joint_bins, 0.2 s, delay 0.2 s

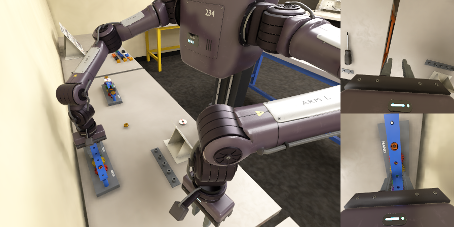R joints 71 20 -97 59 -69 -9 46, 549 -138 90, 0 0 -100, 99 -13 0, 27. L joints 87 69 -102 106 -76 -5 126, 430 344 211, 0 0 -100, 0 -100 0, 28. Torso joints 876. Base. Camera 630 475 699, -49 -63 -60, -79 61 0

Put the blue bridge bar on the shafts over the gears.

128 128 128 127 129 128 127 1 128 128 128 128 128 128 128 65 128 128 128 128
